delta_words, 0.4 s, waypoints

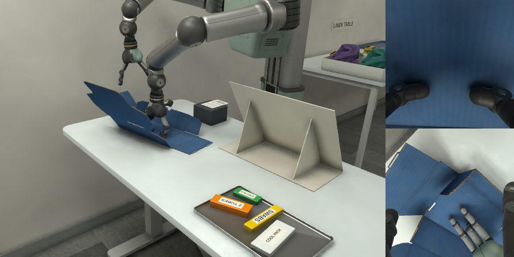R -253 425 1583, 10 100 1, 99 -10 7, 124, tips 0 -71 146, 23 71 150, 0 70 147, -23 75 146. L -143 608 1401, -1 100 1, 73 1 -68, 40, tips 0 30 128, 23 -102 130, 0 -28 130, -23 -101 130. Base. Camera 1361, 1 38 92, 100 -2 0

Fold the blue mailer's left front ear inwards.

R right 11 down 3 tipnear 1 ccw 3 tipleft 1 close 7t500506499i500496497m500495500r500492500 L right 3 down 13 near 1 tipright 1 open 21t500505503i500498498m500484507r500498498 B500500500
